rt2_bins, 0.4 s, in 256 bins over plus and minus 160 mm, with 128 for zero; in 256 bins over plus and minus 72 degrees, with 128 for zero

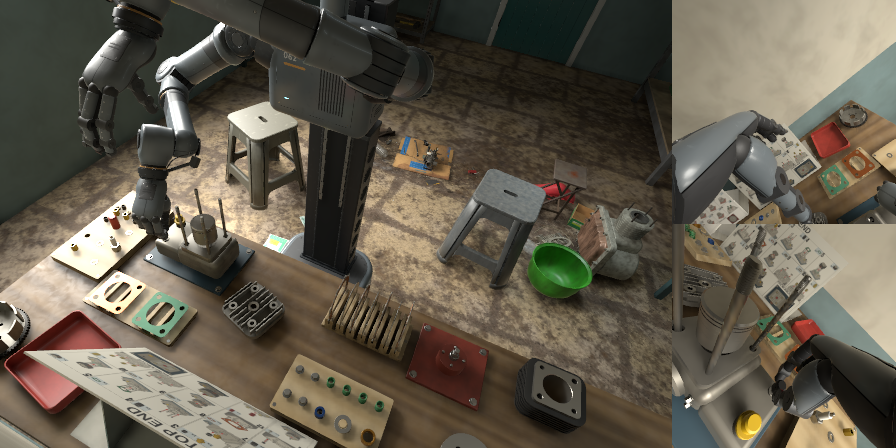R 502 -212 69, 0 0 -100, 94 34 0, 3, tips 17 32 123, 24 58 125, 6 45 64, -14 43 56. L 580 -112 455, 0 0 -100, -100 0 0, 96, tips 17 13 122, 29 -106 123, 6 -107 125, -18 -107 121. Base. Camera 946 400 832, -65 -24 -72, -43 90 9

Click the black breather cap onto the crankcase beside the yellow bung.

0 128 128 123 128 128 128 255 128 128 128 128 128 128 128 128 128 128 128 128 128 128 128 128 128 128 0 128 128 128 128 128 128 128 128 128 128 128 128 128 128 128
